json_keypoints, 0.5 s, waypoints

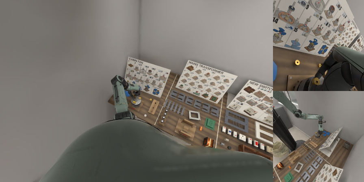R 603 -162 108, -27 -3 -96, 13 -99 0, 8, tips 20 36 149, 21 74 150, 8 52 89, -13 48 80. Base. Head -17 57. Camera 97 -21 1001, 52 -16 -84, -30 -95 0
{"arm": {"points": [636.1, -158.2, 223.3, 601.3, -148.0, 108.0, 604.9, -175.7, 107.9], "thumb": [19.7, 36.0, 148.8], "index": [21.1, 73.6, 150.1], "middle": [8.3, 52.4, 89.2], "ring": [-13.4, 48.4, 79.8]}, "base": [0.0, 0.0, 0.000], "head": [-0.302, 1.001]}

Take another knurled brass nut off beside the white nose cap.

{"arm": {"points": [631.8, -146.1, 223.5, 598.2, -152.7, 108.0, 607.6, -170.3, 108.0], "thumb": [20.9, 49.8, 144.5], "index": [23.3, 60.1, 146.0], "middle": [8.4, 51.7, 82.2], "ring": [-13.3, 48.5, 73.0]}, "base": [0.1, 0.0, 0.000]}
